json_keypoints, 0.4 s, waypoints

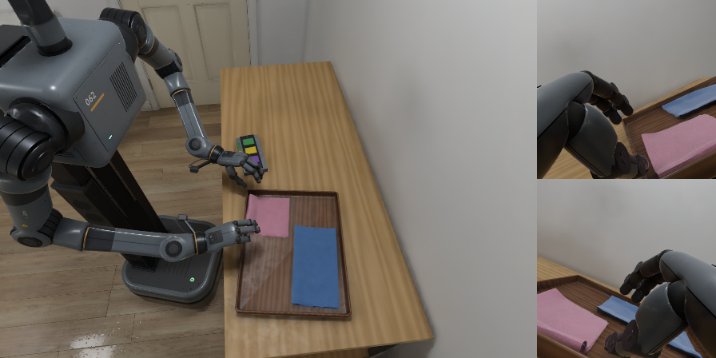R 460 -121 89, 53 44 -72, 75 14 64, 52, tips 17 13 124, 27 81 125, 6 81 125, -13 40 67. L 436 69 87, 63 -30 -72, -76 -5 -64, 53, tips 17 -12 123, 27 -81 125, 6 -81 124, -13 -40 67. Base. Camera 606 -528 953, -11 58 -81, 99 17 -1
{"right": {"points": [395.9, -173.8, 176.0, 432.7, -125.9, 66.2, 487.0, -115.7, 112.6], "thumb": [17.0, 12.6, 123.8], "index": [26.7, 81.2, 124.6], "middle": [5.6, 81.3, 124.7], "ring": [-13.1, 40.2, 66.6]}, "left": {"points": [360.3, 104.1, 173.2, 407.9, 66.8, 63.4, 463.3, 70.3, 110.2], "thumb": [16.9, -11.9, 123.1], "index": [26.7, -81.3, 124.7], "middle": [5.6, -80.8, 124.1], "ring": [-13.1, -40.4, 66.7]}, "base": [0.0, 0.0, 0.000]}

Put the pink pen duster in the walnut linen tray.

{"right": {"points": [390.1, -180.9, 188.9, 412.9, -135.7, 68.0, 493.1, -120.5, 134.7], "thumb": [17.0, -7.3, 123.9], "index": [27.9, 97.0, 125.7], "middle": [5.6, 100.0, 124.7], "ring": [-13.3, 40.1, 66.7]}, "left": {"points": [352.0, 108.9, 185.7, 386.6, 70.5, 65.4, 466.8, 75.7, 132.2], "thumb": [16.9, 4.5, 124.2], "index": [28.0, -97.6, 124.8], "middle": [5.6, -101.2, 124.2], "ring": [-13.2, -39.9, 67.2]}, "base": [0.0, 0.0, 0.001]}
